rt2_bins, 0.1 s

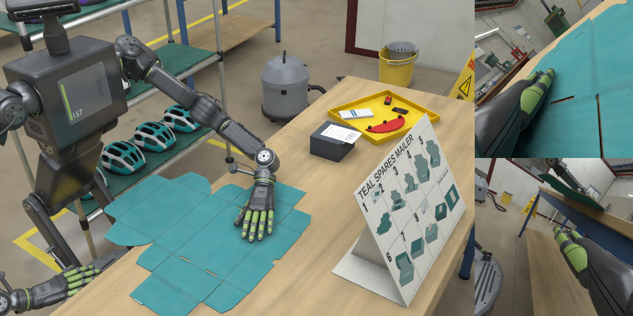R 251 -313 686, 2 48 -88, 38 81 45, 30, tips 56 104 74, 27 143 97, 4 154 102, -18 145 98, -40 122 85. L 620 90 800, 16 -34 -92, -39 84 -38, 31, tips 56 -104 74, 27 -144 95, 5 -155 100, -18 -146 96, -40 -123 85. Base. Camera 1268 -746 1768, -53 64 -55, 80 60 -7

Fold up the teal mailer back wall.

0 129 146 127 130 127 122 175 128 128 128 128 128 128 128 128 128 128 128 128 128 128 128 128 128 127 128 128 128 177 128 128 128 128 128 128 128 128 128 128 128 128 128 128 128 128 128 128
